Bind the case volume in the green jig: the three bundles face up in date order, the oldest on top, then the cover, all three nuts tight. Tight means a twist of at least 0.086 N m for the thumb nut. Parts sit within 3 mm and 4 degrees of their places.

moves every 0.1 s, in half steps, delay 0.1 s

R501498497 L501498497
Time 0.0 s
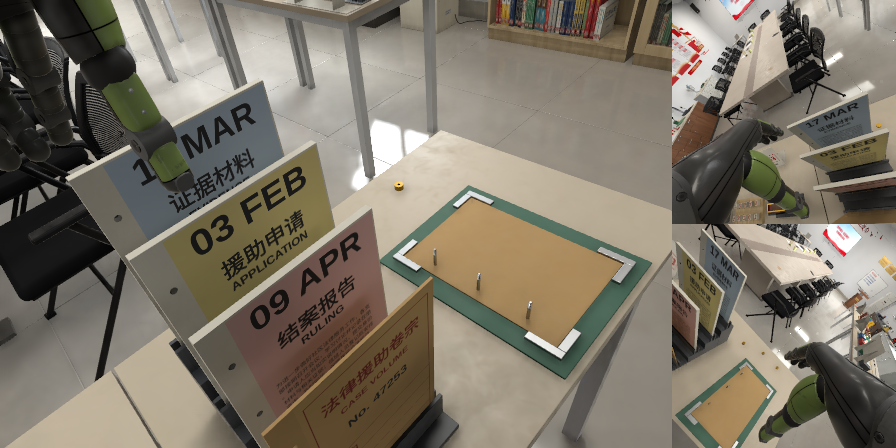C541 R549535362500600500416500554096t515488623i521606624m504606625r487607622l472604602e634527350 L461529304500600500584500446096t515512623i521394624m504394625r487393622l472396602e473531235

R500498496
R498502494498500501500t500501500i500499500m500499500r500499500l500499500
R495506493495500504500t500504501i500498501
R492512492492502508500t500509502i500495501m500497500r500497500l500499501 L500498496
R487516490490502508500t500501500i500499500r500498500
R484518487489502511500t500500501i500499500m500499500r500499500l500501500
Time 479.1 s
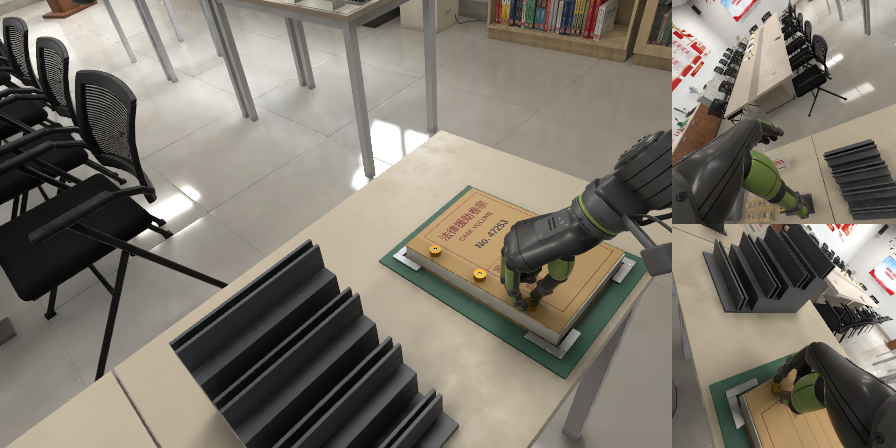C541 R543629347499600500402499518000t506537624i524555625m506545570r490541562l479540556e631543363 L461506305500600500584500446096t515512623i521394624m504394625r487393622l472396602e471508234

Rt513511497
hold
Ri496487494
Rt513511496
Rt501498500i500501500
Rt499496500i502503500
Rt498495501i503504500
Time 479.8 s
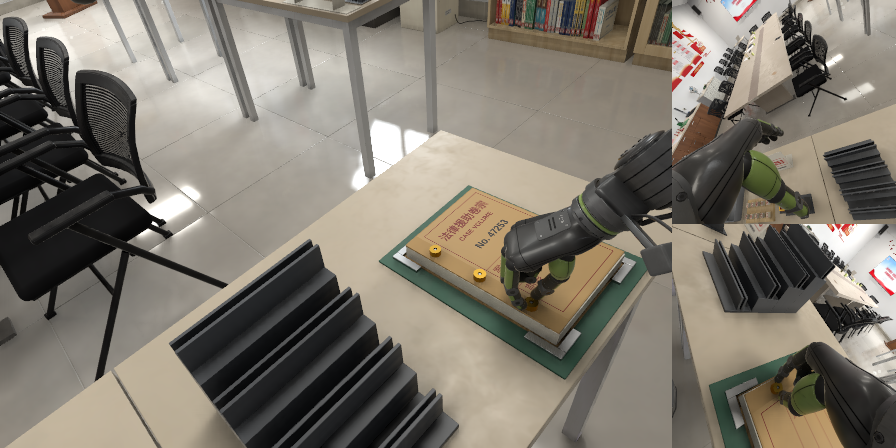C541 R543629347499600500402499518000t505536623i524558626m506545570r490541562l479540556e631543363 L461506304500600500584500446096t515512623i521394624m504394625r487393622l472396602e471508234

Rt498496501i503502500
Rt497499500i503500500
Rt497502500i503498500
Rt497503500i503497500
Rt500505500i500496499
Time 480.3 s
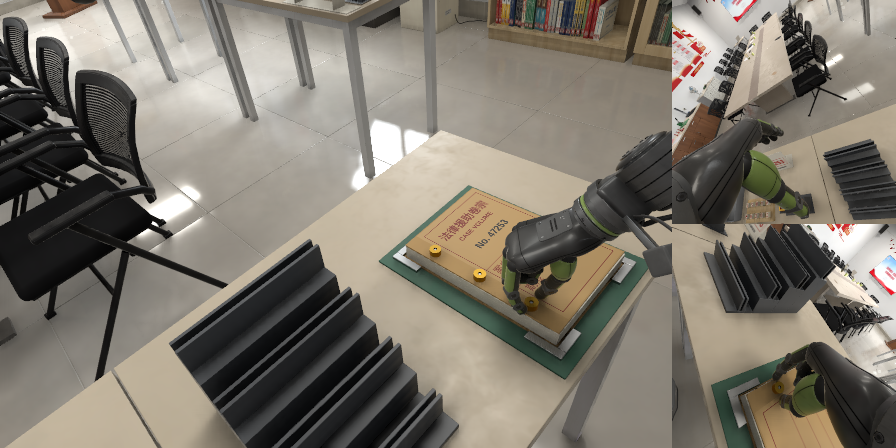C541 R543629347500600500402500518002t501534624i529558625m506545570r490541562l479540556e631543363 L461506304500600500584500446096t515512623i521394624m504394625r487393622l472396602e471508234

Rt506509499i496491498
Rt513514497i493486495
Rt514514497i493484494
Rt515508498i494488495
hold
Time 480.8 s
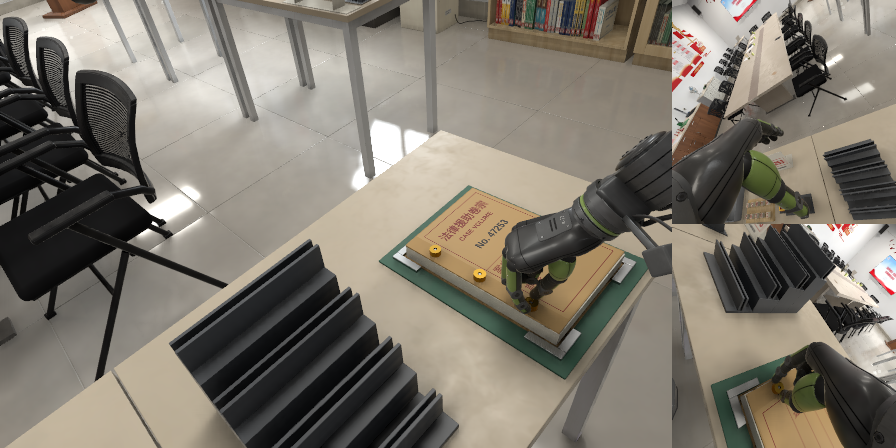C541 R543629347499600500402499518000t505539624i526554625m506545570r490541562l479540556e631543363 L461506304500600500584500446096t515512623i521394624m504394625r487393622l472396602e471508234

hold
Ri497489495
hold
hold
Ri496488495
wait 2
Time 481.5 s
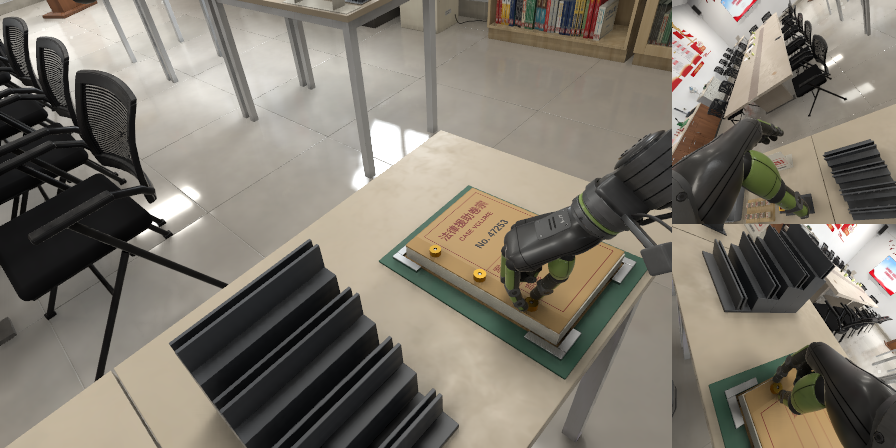C541 R543629347499600500402499518000t507538624i525556625m506545570r490541562l479540556e631543363 L461506304500600500584500446096t515512623i521394624m504394625r487393622l472396602e471508234

Rt507510497i497488495
Rt500502499i501497498
Rt495496500i504502500
Rt497495501i502503500
Rt502493501i498505500
Rt508493500i493506500
Rt510495500i490505500
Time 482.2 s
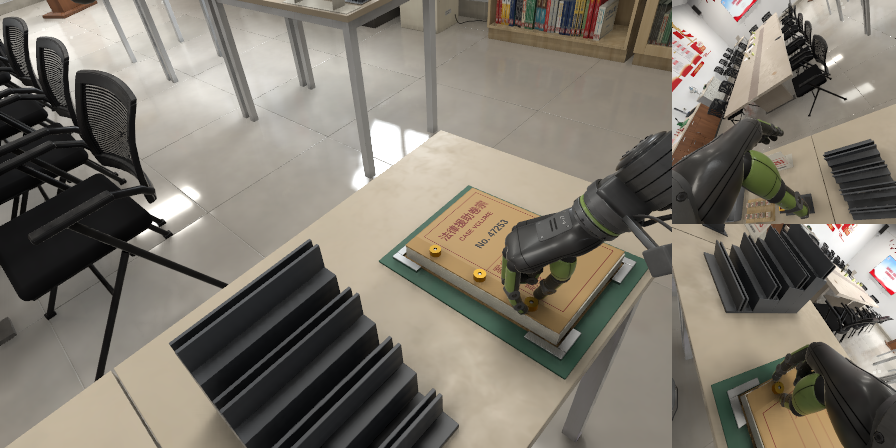C541 R543629347499600500402500518004t505533624i526560625m506545570r490541562l479540556e631543363 L461506304500600500584500446096t515512623i521394624m504394625r487393622l472396602e471508234

Rt499501500i501499500
Rt499501500i500500501m500499502r500500502l500499501
Rt504499500i496502500m500499504l500500502
Rm500499504r500500502l500500502
Rt506497501i495503500r500500502l500500502
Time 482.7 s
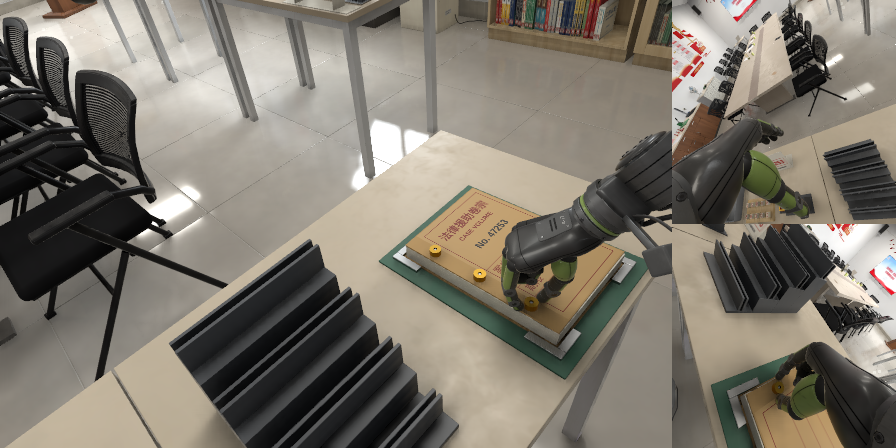C541 R543630347500600500402500518007t510531624i521563626m506544572r490541564l479540557e631543363 L461506304500600500584500446096t515512623i521394624m504394625r487393622l472396602e471508234

R499494498t502498500i498502500
R501490497500496500500l500499501
R500486496502490499500i499500500
R500486494502484499500i499500500
R499488492500482500500
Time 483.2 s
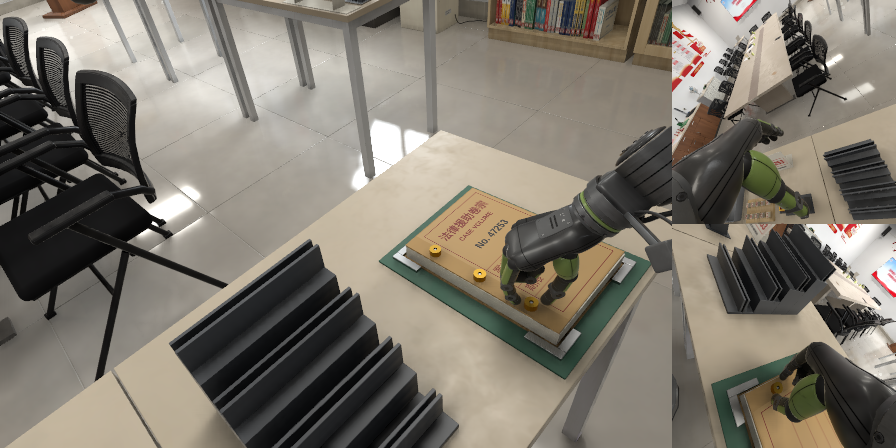C541 R543628347500600500401500513012t515528624i516566626m506544574r490541566l479539559e632543363 L461506304500600500584500446096t515512623i521394624m504394625r487393622l472396602e471508234

R500490494500486500500
R500492496500492500500
R501496497
hold
hold
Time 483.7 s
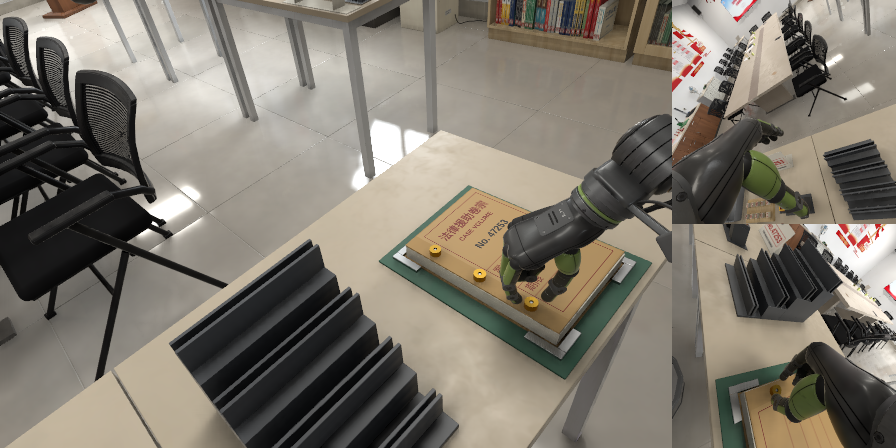C541 R543626346500600500400500505012t515528624i515566626m506544574r490541566l479539559e633543362 L461506304500600500584500446096t515512623i521394624m504394625r487393622l472396602e471508234

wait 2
Rt500497501i500505501m500500503
Rt500485502i500517502m499502518
Rt500472502i502529501m498521541
Rt500467499i506530499m497553546
Rt500474496i505522497m499553531
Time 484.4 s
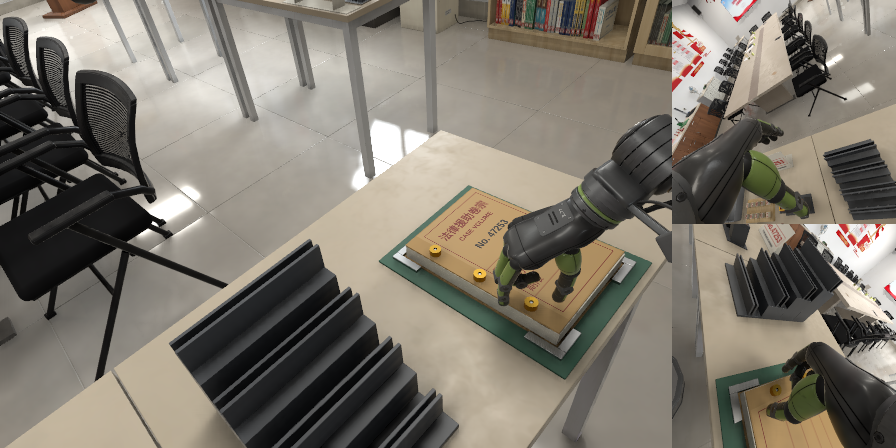C541 R543626346500600500400500505061t515502626i517593627m504563615r490541566l479539559e633543362 L461506304500600500584500446096t515512623i521394624m504394625r487393622l472396602e471508234

Ri507512497m502542510
Rt500494498m503520500
Rm502509500
Rt500499500
Rt500511502i500495500m500491500
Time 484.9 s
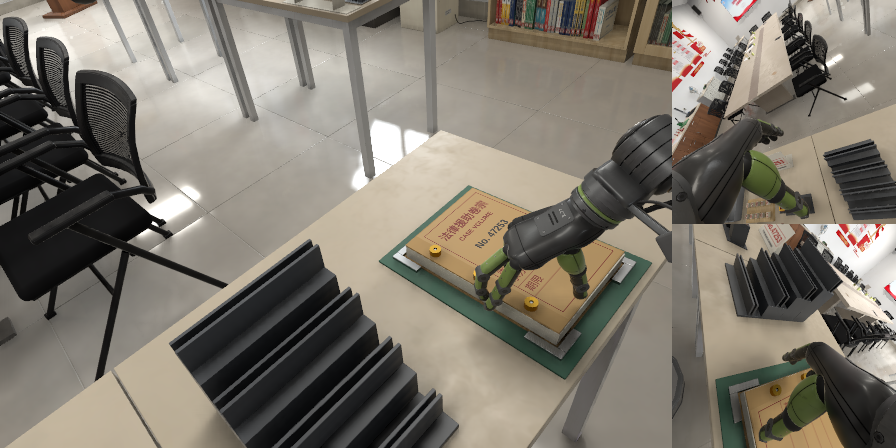C541 R543626346500600500400500505096t515488623i524602626m506606625r490541566l479539559e633543362 L461506304500600500584500446096t515512623i521394624m504394625r487393622l472396602e471508234

Rt500510502i500490500m500488500
R501500497t500516501m500488500
R501502497t500512500m500488500
R501504497t500510500i500494499m500488500
R501504497t500512500i500490500m500488500
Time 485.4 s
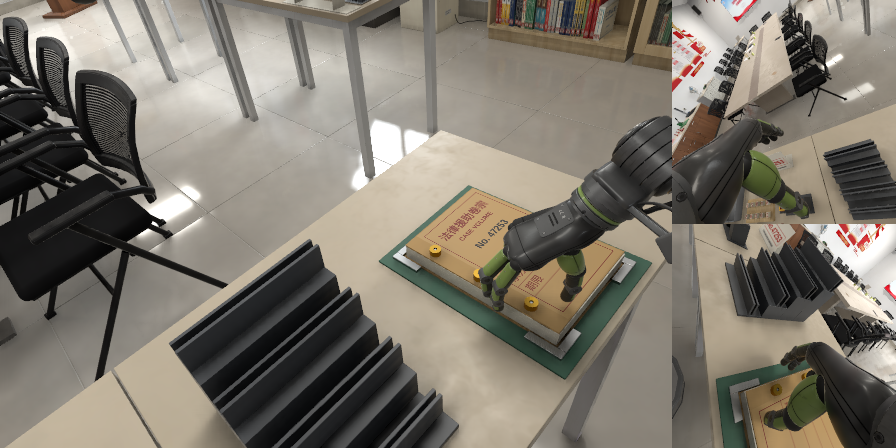C541 R543627346500600500400500505067t515507625i524591626m506588625r490541566l479539559e633543362 L461506304500600500584500446096t515512623i521394624m504394625r487393622l472396602e471508234

R500504496t500512500i500489500m500488500
R498504496t500510500i500489500m500488500
R499504498t500509500i500489500m500488500
Rt500509500i500488500m500495500
Rt500503500i500494500m500495500
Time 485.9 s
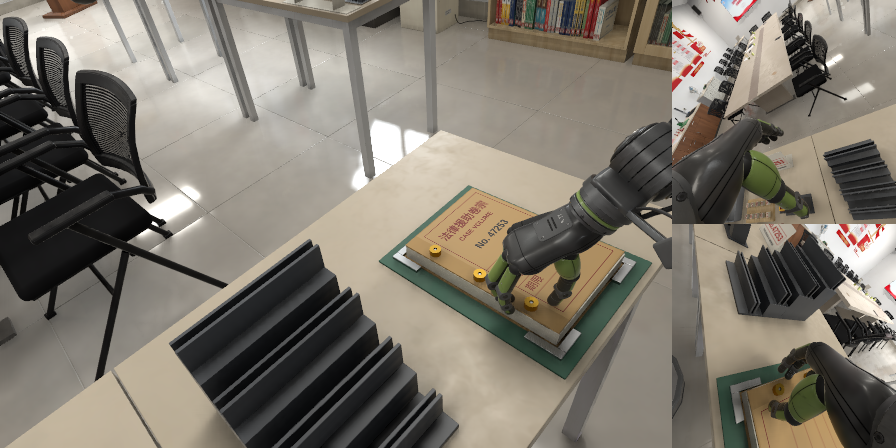C541 R543629346500600500400500505034t515522625i524572626m506570625r490541566l479539559e632543363 L461506304500600500584500446096t515512623i521394624m504394625r487393622l472396602e471508234

Rt500504500i500495500m500497500
Rt500503499i500497499m500497499
Rt501514497i499492498m500494498r500500498l500500498
Rt500506499i500496499m500497499r500499500l500500499
Rt500498501i500501501m500501501r500500501l500500501
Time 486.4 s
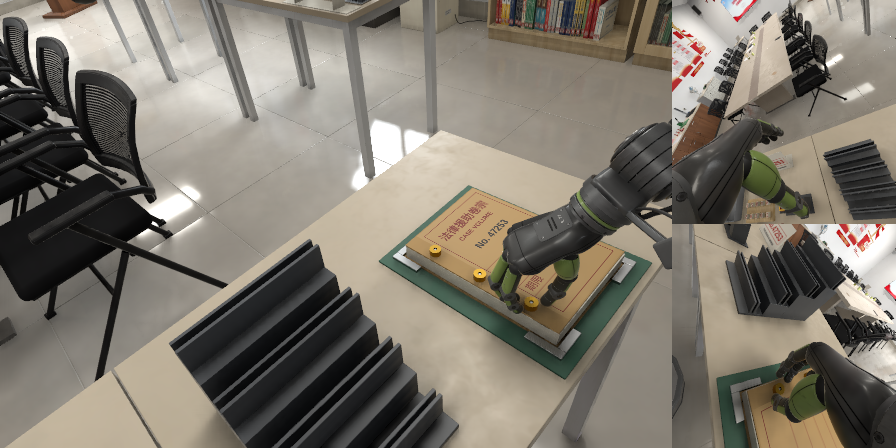C541 R543629346500600500400500505017t516532623i523563624m506564624r490540565l479539558e632543363 L461506304500600500584500446096t515512623i521394624m504394625r487393622l472396602e471508234

R500498500
R500500500t500495501r500500501l500500501
R502500499i500501500
R504500498
R504500498
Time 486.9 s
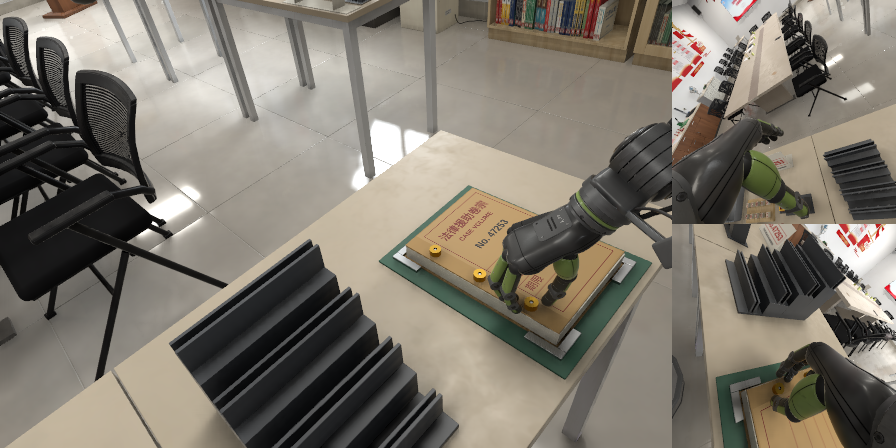C541 R543629346500600500400500505026t515526625i523567626m506567625r490540566l479539560e632543363 L461506304500600500584500446096t515512623i521394624m504394625r487393622l472396602e471508234

R502502499
hold
R499500498
hold
R501500497
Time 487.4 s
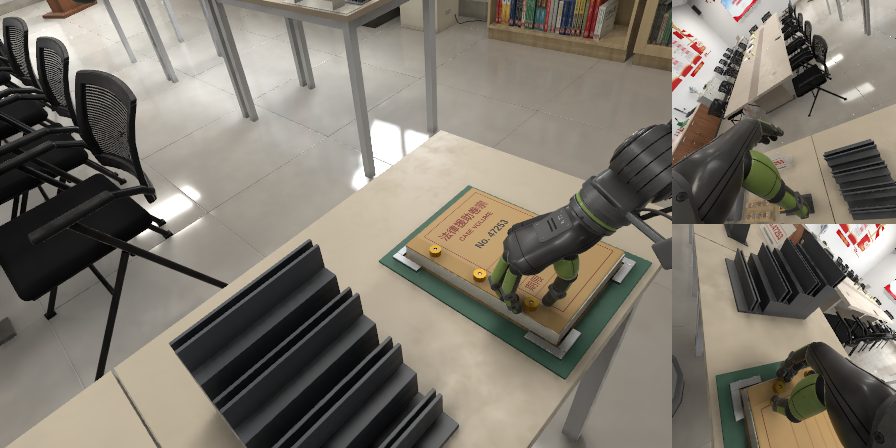C541 R544630347500600500400500505026t515526625i523567626m506567625r490540566l478539560e632543363 L461506304500600500584500446096t515512623i521394624m504394625r487393622l472396602e471508234

hold
R501500497
R499502498
hold
Rt500501500
hold
hold
R501500497
R501498497
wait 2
Rt500505500i500494500m500495500
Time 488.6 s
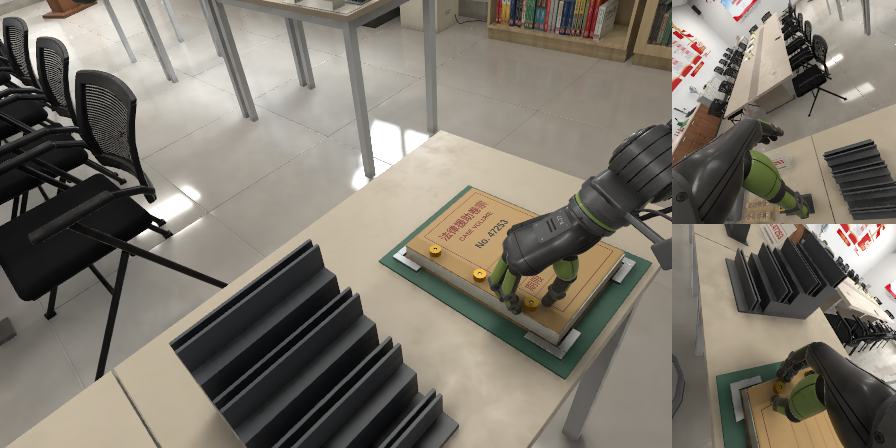C541 R543630346500600500400500505025t515526624i523567626m506567625r490540566l478539560e631543363 L461506304500600500584500446096t515512623i521394624m504394625r487393622l472396602e471508234

hold
Rt500505500i500494500m500495500
Rt500505500i500494500m500495500
Rt500505500i500494500m500495500
Rt500505500i500494500m500495500
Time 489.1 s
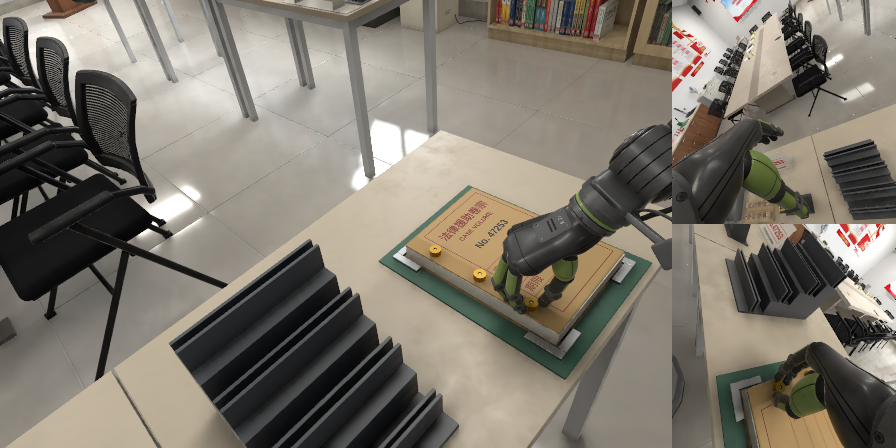C541 R544630346500600500400500505012t515532625i524559626m506560626r490540566l478539560e632543363 L461506304500600500584500446096t515512623i521394624m504394625r487393622l472396602e471508234

Rt500506500i500493500m500495500
Rt500504500m500497500
Rt501510497i499495498m500496498r500500499l500500499
Rt502520493i497490496m500490496r500500497l501500497
Rt503526489i497487494m499487493
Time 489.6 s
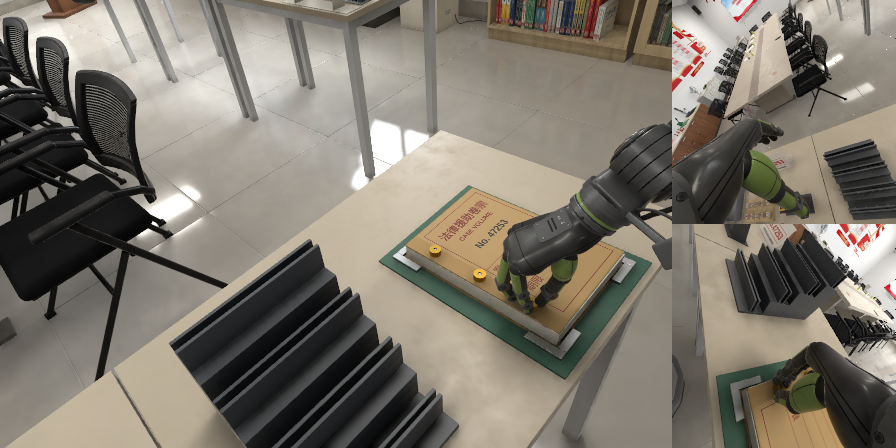C541 R544630346500600500400500505003t515536625i524552626m506556626r490540565l479539558e632543363 L461506304500600500584500446096t515512623i521394624m504394625r487393622l472396602e471508234

Ri497488495m499487494r500500497
Rt503525490r500500497l501500498
Rl500500498
R499498498500502500500r500500497l500500498
R499498498500506500500r500500497l500500498
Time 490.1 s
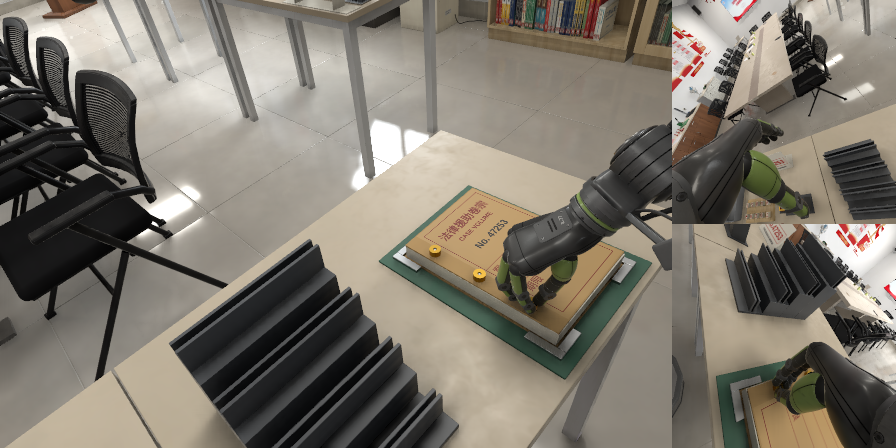C541 R544630346500600500400500505000t513538624i524550625m505555625r490540561l479539555e632543363 L461506304500600500584500446096t515512623i521394624m504394625r487393622l472396602e471508234

R499498498502508499500
R499498498502510499500r500501497l500501498
R499498498500510500500
R499498498500510500500
R499498498500510500500t506524491r500501499l500501499
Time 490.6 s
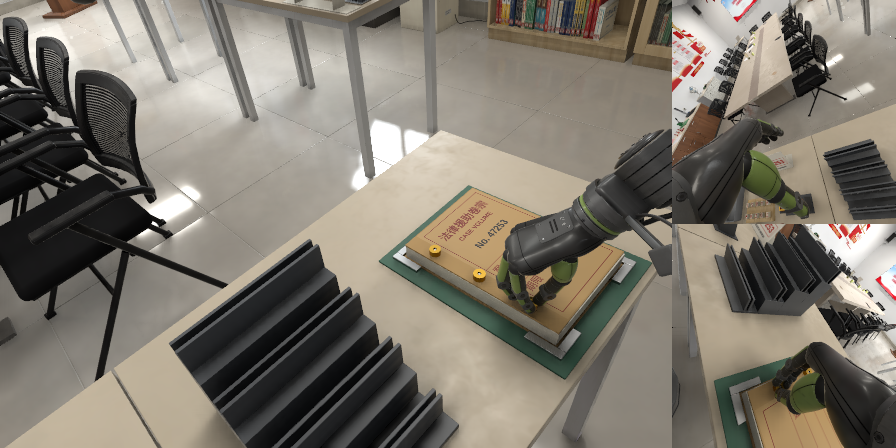C541 R544630346500600501401500514000t512538624i524550625m505555625r490541557l479540552e631544363 L461506304500600500584500446096t515512623i521394624m504394625r487393622l472396602e471508234

R502498499500510500500
R502498499500508500500
R499498498500508500500m500487493r500501499l500501499
R499498498499510498500
R499498498499510498500
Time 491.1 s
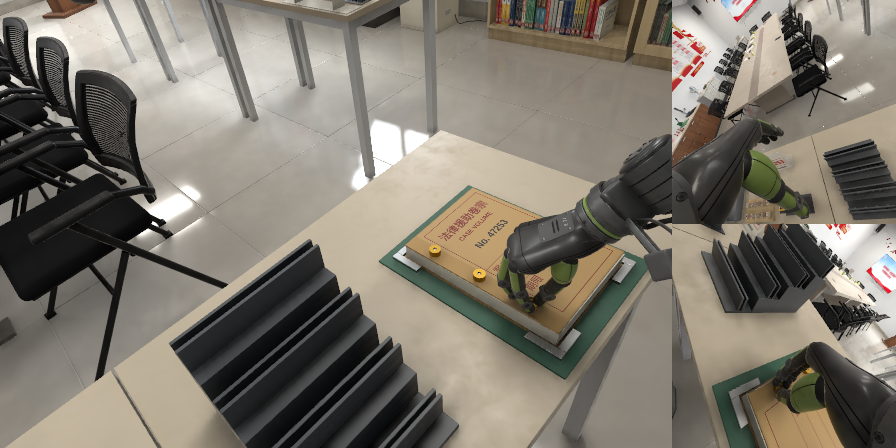C541 R544630346500600500402499522000t512538624i525550625m506556626r490542556l479542551e631544363 L461506304500600500584500446096t515512623i521394624m504394625r487393622l472396602e471508234

R499498498500510500500
R501498497500510500500
R501498497502510499500
R499498498502508499500t508523490m499485492r499501500
R499498498499508498500
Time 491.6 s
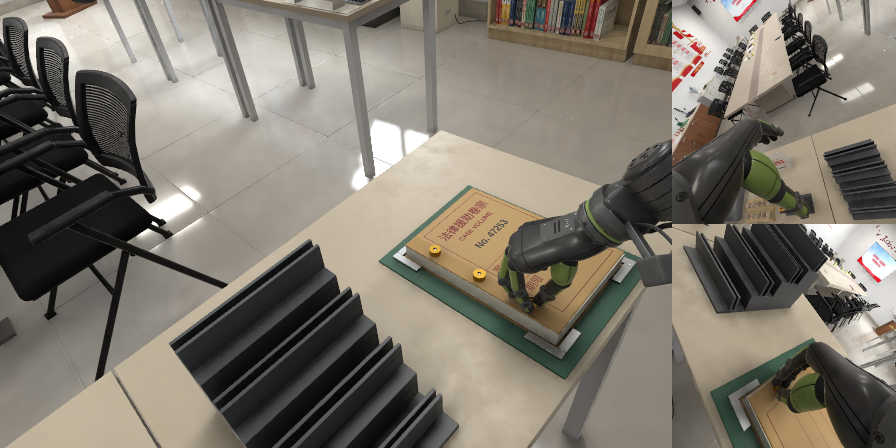C541 R544629346500600501405499530000t512539624i525550625m507557626r490542556l479542551e630544364 L461506304500600500584500446096t515512623i521394624m504394625r487393622l472396602e471508234

R499498498499510498500
R498498496500510500500t505522491m497486493
R501504497500510500500e499510498
R501506497497510499500
R503506501499510498500e505518496 Le501500502
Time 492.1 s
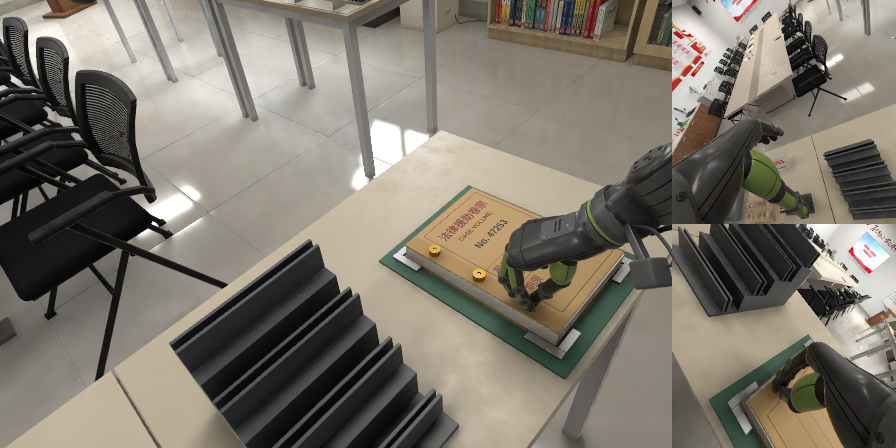C541 R543628346500600501408500539000t510543623i524549625m508557627r489543556l479542551e629546364 L461506304500600500584500446096t515512623i521394624m504394625r487393622l472396602e472508235

R503506501500510500500
R503506501500510500500e506520493
R501508502500510500500e508528492
R503508501500510500500e509530490
R503508501500510500500e507530491
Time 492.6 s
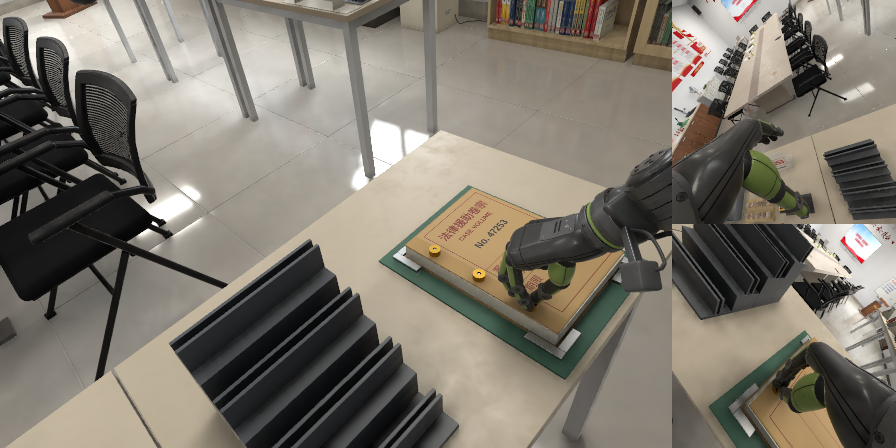C541 R543628346500600500411500545000t509543623i524548624m508557626r489543556l479542551e630549363 L461506304500600500584500446096t515512623i521394624m504394625r487393622l472396602e472508235

R503508501500510500500e507528491
R503508501499510498500e507530491
R503506501499510498500
R503506501500510500500e507532486
R503508501502512499500e512540482
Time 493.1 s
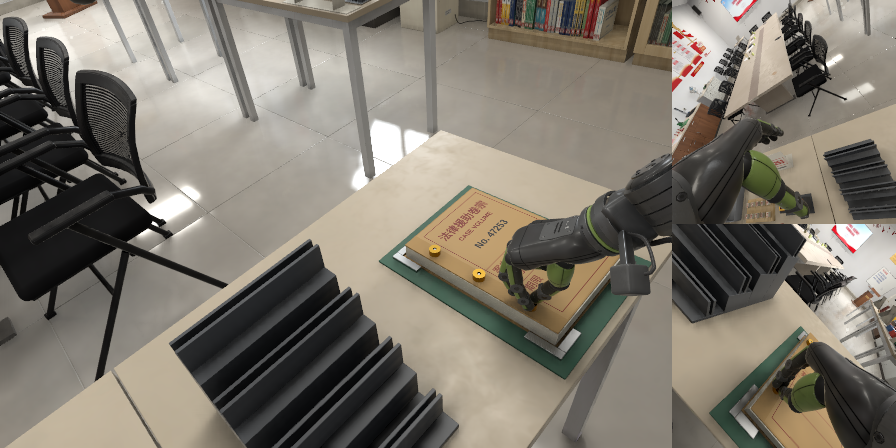C541 R543628346500600500415500553000t508543622i524548624m508557626r489543556l479542551e632556361 L461506304500600500584500446096t515512623i521394624m504394625r487393622l472396602e472508235

R504508500500512500500e513542479
R503508501499510498500e512542478
R503508501499510498500e513548473
R503506501500510500500e515552468
R505506502500508500500e513542473
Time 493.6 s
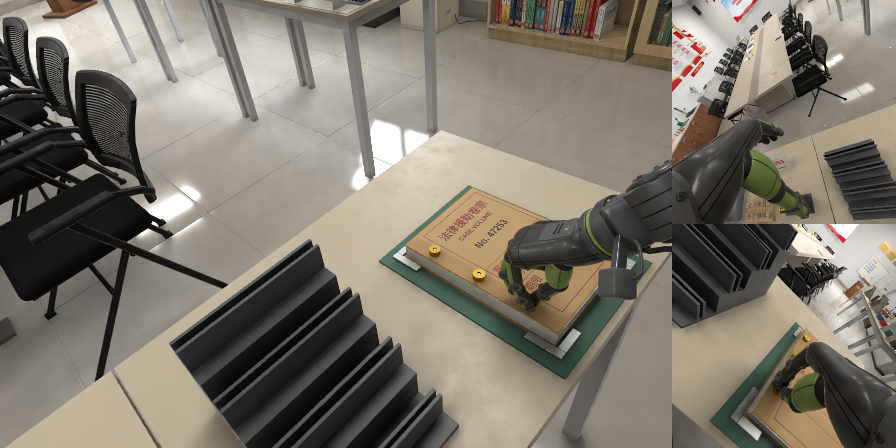C541 R543628346499600500421499561000t507543622i523547624m508557626r489543556l479542551e636569354 L461506304500600500584500446096t515512623i521394624m504394625r487393622l472396602e471508235

hold
hold
hold
R502498499500500500500
hold
hold
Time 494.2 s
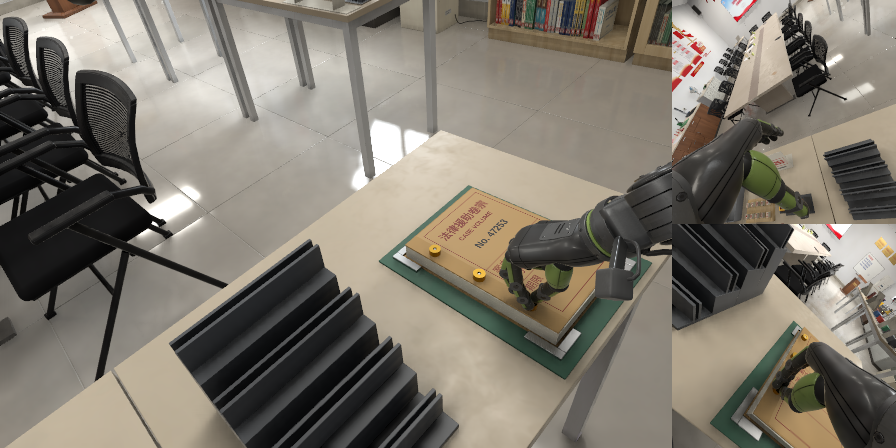C541 R543628346499600500422499562000t507543622i523547624m508557626r489543556l479542551e637571353 L461506304500600500584500446096t515512623i521394624m504394625r487393622l472396602e472508235

hold
R501498497
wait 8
Rt510515494i498496498m498488494l500500501
Rt509502499i500505501m499497497r500500503l501499504
Rt508488502i501515502m498507499r501496506l501498507
Rt508482502i501520501m499511499r501496507l500499505
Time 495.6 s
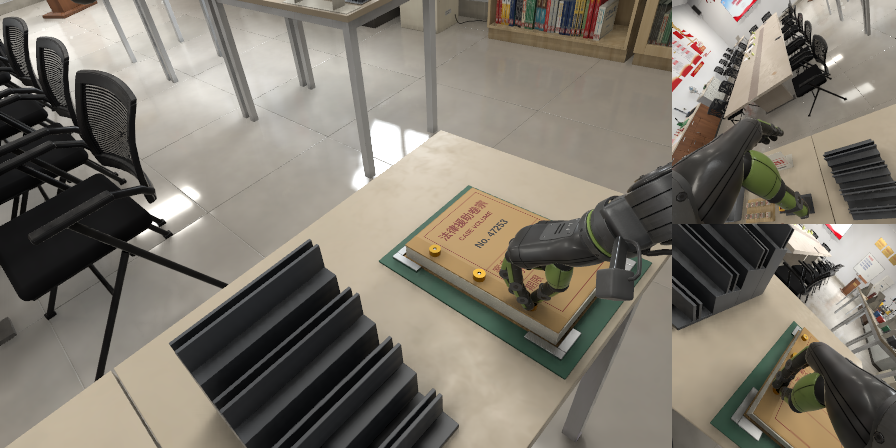C541 R543628346499600500422499562000t506543622i523548624m508558626r489543558l479541553e637571352 L461506304500600500584500446096t515512623i521394624m504394625r487393622l472396602e472508235

Rt508480503i501521502m499512500r501498506l499499502
Rt505484501i500511500m499506500r500500504l500500502
Rt501496500i500503500r500501503l500499503
hold
R501498497500498500500t498503500
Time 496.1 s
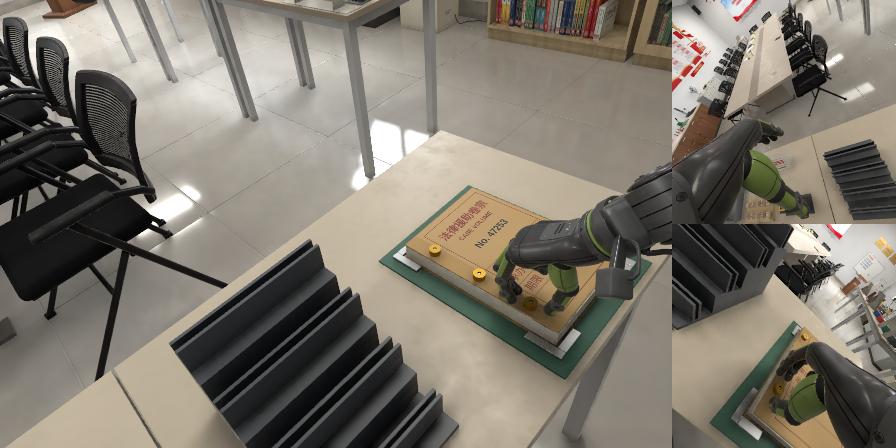C541 R543629346499600500422499562031t516523624i524569625m506569625r490540566l479539559e637571352 L461506305500600500584500446096t515512623i521394624m504394625r487393622l472396602e472508235

R502502499502492499500t499502500
R503500501502484499500
R503494501499476498500
R500490500500470500500i500501500
R499488498500468500500
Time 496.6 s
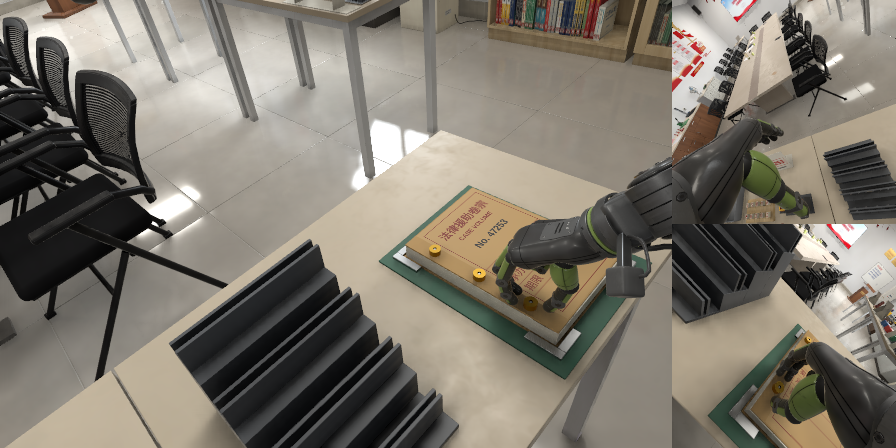C541 R544628347500600500414500551028t515525624i524568625m506569625r490540566l479539560e637562356 L461506304500600500584500446096t515512623i521394624m504394625r487393622l472396602e472508235

R501486497500466500500
R501486497500468500500
R501490497500474500500t500499500m500501500
R501492497500482500500
R501494497501488502500
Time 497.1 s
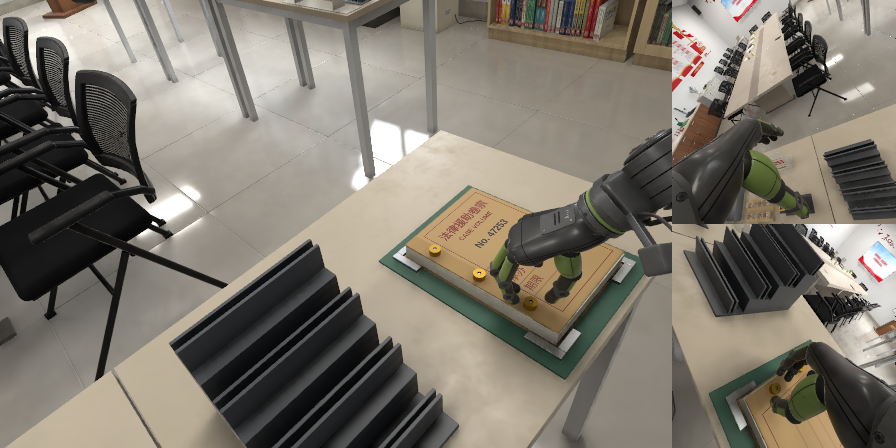C541 R544626347500600501403500525029t515525624i524569625m506569625r490540566l479539560e636549360 L461506304500600500584500446096t515512623i521394624m504394625r487393622l472396602e471508235

hold
hold
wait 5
Rt500499501i499502501m500499500
R501498497t500492502i498511503m500492496
Rt500479502i496523502m499481479
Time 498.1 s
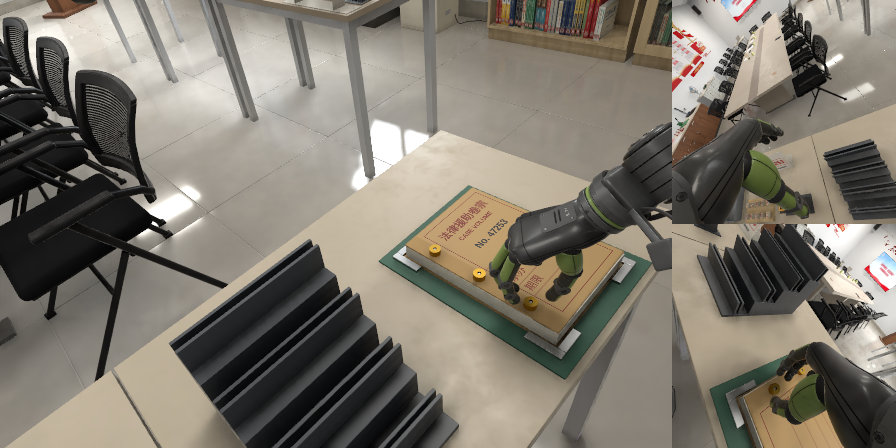C541 R544626347500600501402499522031t515523625i524571626m506569625r490540566l479539560e635547361 L461506304500600500584500446096t515512623i521394624m504394625r487393622l472396602e471508235

Rt500470499i496530498m500475460
Rt500472497i494525496m500484458
Ri495514496m501495475
Rm501499490
Rm500499495
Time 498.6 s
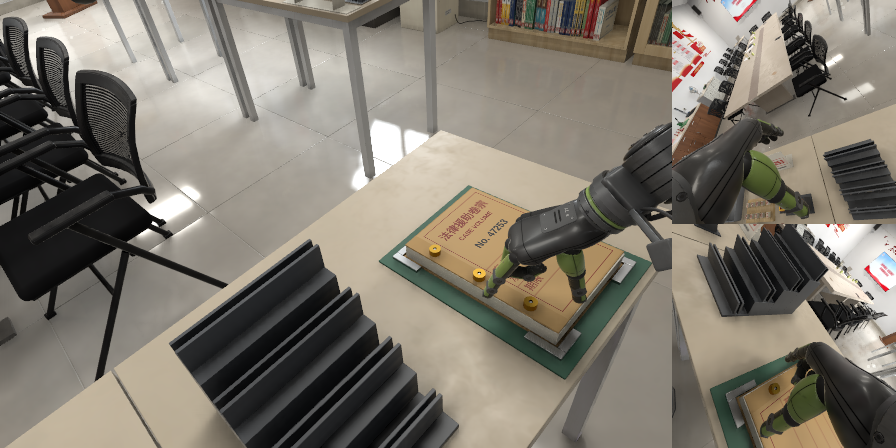C541 R544626347500600501402499522070t515489623i516605624m506544579r490540566l479539560e635547361 L461506304500600500584500446096t515512623i521394624m504394625r487393622l472396602e471508235

hold
Rt500502501i499498501
Rt500515501i499489502
Rt500511501i499485502
Rt500512500i500487499
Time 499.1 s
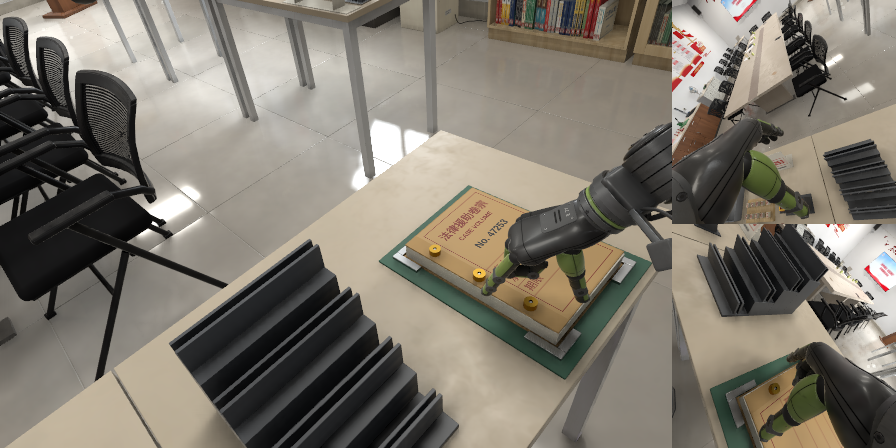C541 R544626347500600501402499522061t514494624i515598625m506543574r490540566l479539560e635547361 L461506304500600500584500446096t515512623i521394624m504394625r487393622l472396602e471508235

Ri500497500
Rt500503498i500498499
Ri500499499
Rt501506495i501489486
Rt501511486i501489483
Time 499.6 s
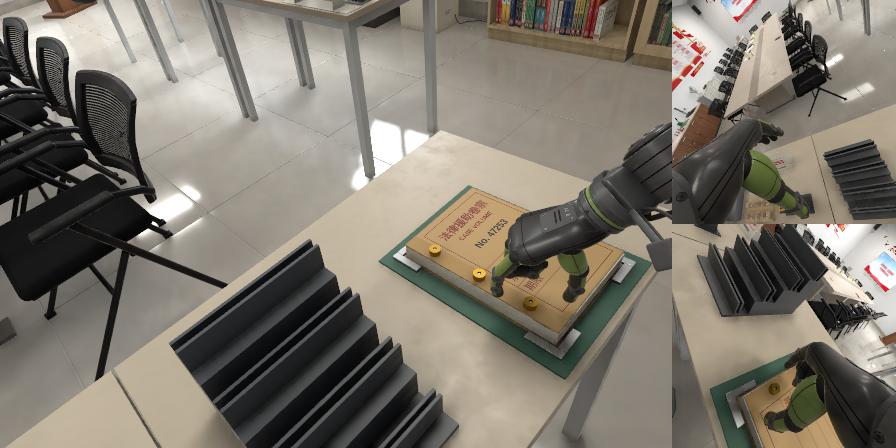C541 R544626347500600501402499522046t515504624i515588624m506543574r490540566l479539560e635547361 L461506304500600500584500446096t515512623i521394624m504394625r487393622l472396602e471508235

Rt501510484i501491486
Rt499503491i500498494
Rt500501496i500501500
Rt500505498i501495498m500500499r500500499l500500499
Rt501504497i501494500m500501500r499500500l500500499
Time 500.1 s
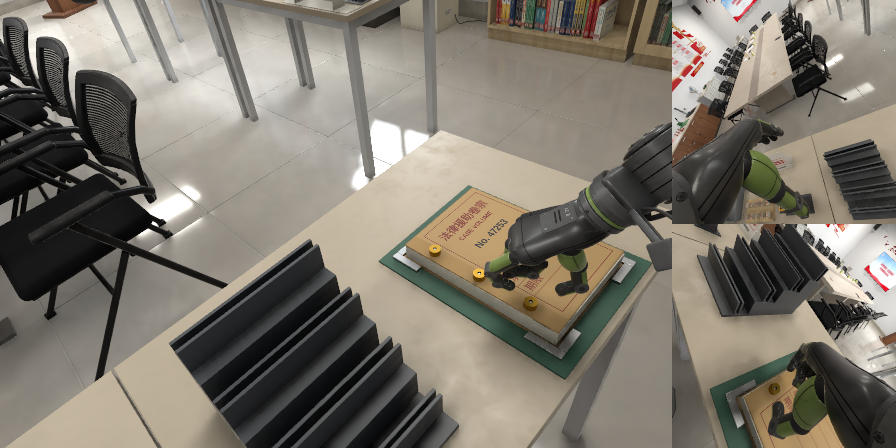C541 R544626347500600501402499522030t516515609i516578608m506543574r490540566l479539560e635547361 L461506304500600500584500446096t515512623i521394624m504394625r487393622l472396602e471508235

Rt501507498i500497499l501500500
Rt501510497i501491497m500500498r500500498l500500499
Rt500503499i500496500m501500500r501500500l500500501
Rt500501500
Rr500500501l500500501
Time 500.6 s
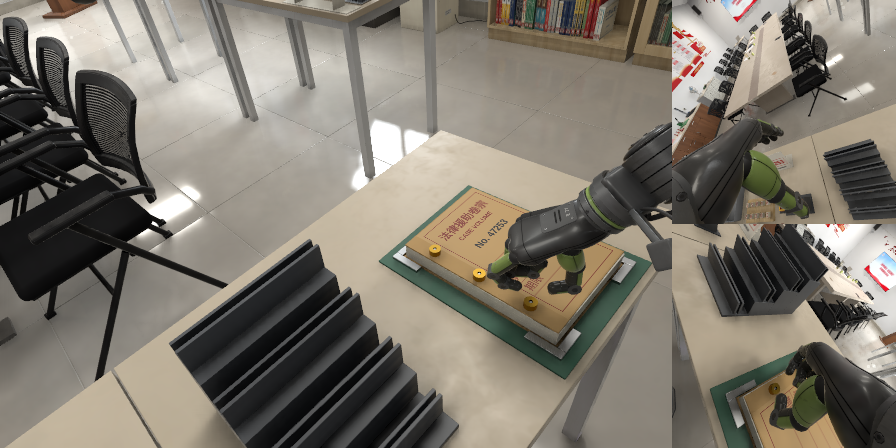C541 R544626347500600501402499522015t517525606i517568606m506544573r490540565l479539559e635547361 L461506304500600500584500446096t515512623i521394624m504394625r487393622l472396602e471508235

Rt500501499i500496499
Rt501510497i502489496m500500497r500500498l500500498
Rt501503499i501497499m499500500r500500499l500500499
Rt500499501i499504501r500500501l501500500
Rt500496502i499507503l500500501
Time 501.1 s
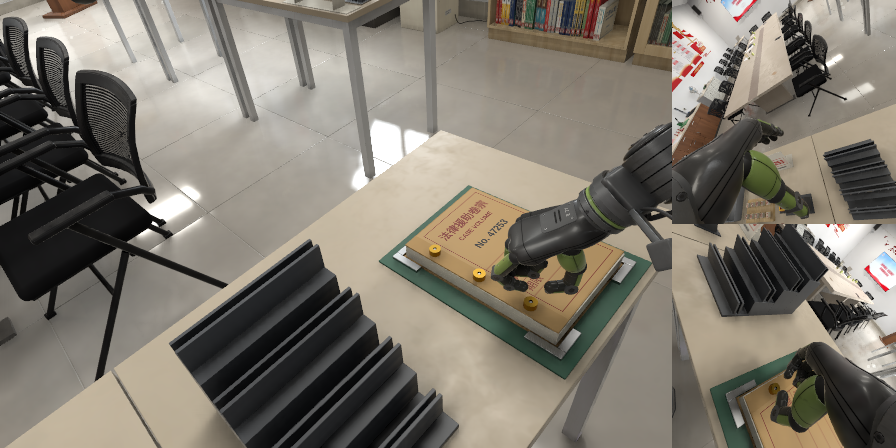C541 R544626347500600501402499522009t517529605i518562605m506544573r490540565l479539559e635547361 L461506304500600500584500446096t515512623i521394624m504394625r487393622l472396602e471508235

Rm500500501r500500501
hold
hold
R501502497
R499504498
R500508500
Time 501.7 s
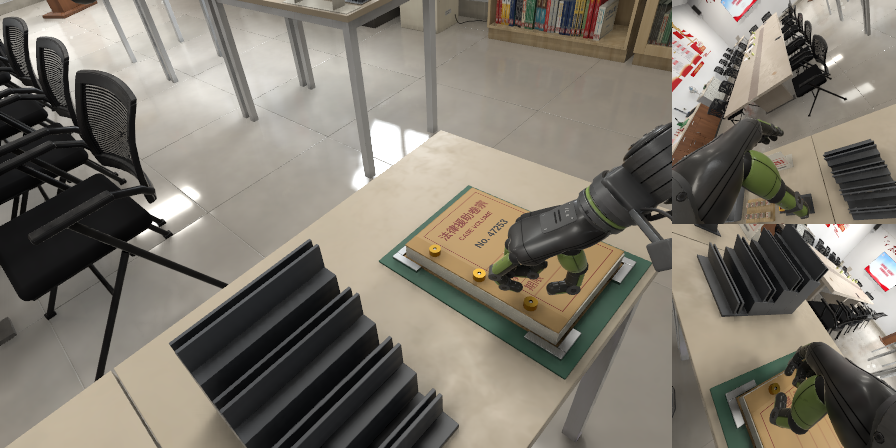C541 R544626347500600501402499522015t517526606i517568608m506544574r490540566l479539560e636548360 L461506304500600500584500446096t515512623i521394624m504394625r487393622l472396602e471508235

R500510500
R499512498
R498512496500500500500
R499512498
R499512498
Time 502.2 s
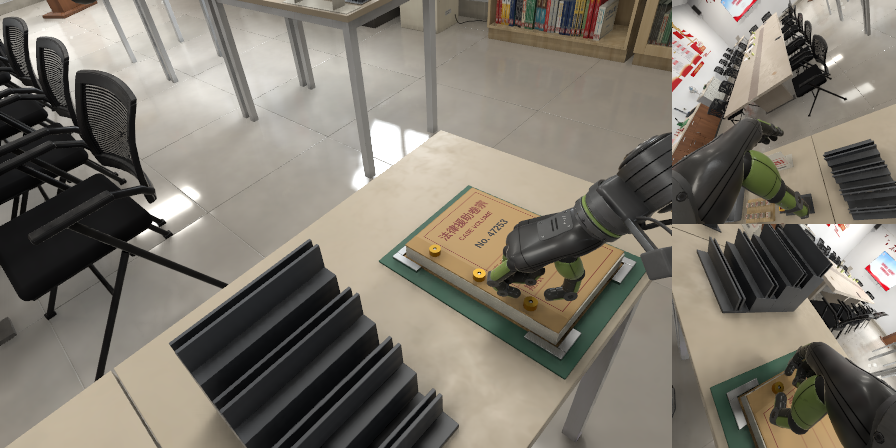C541 R543630347500600501402500522015t517526606i517568608m506544574r490540566l479539560e636553359 L461506304500600500584500446096t515512623i521394624m504394625r487393622l472396602e471508235

R501512497
R501510497
R501506497
R499502498
hold
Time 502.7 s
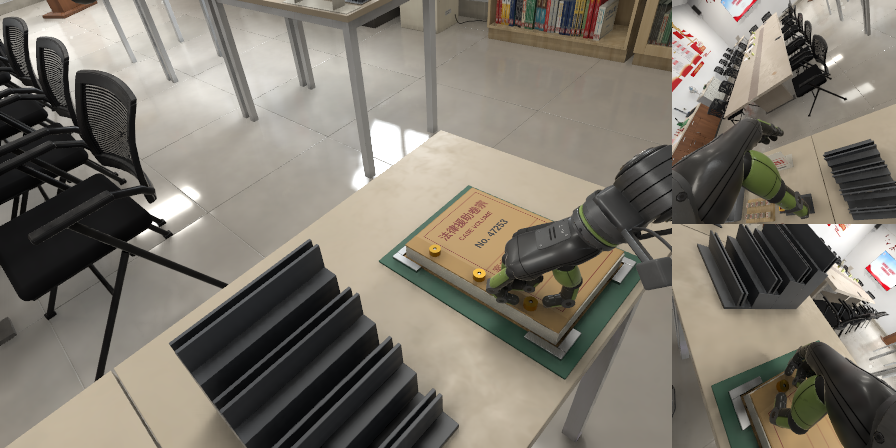C541 R543633347500600501402500522015t517526606i517568608m506544574r490540566l479539560e637557358 L461506304500600500584500446096t515512623i521394624m504394625r487393622l472396602e471508235

hold
hold
hold
R501498497
hold
R501500497
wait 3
R501500497
hold
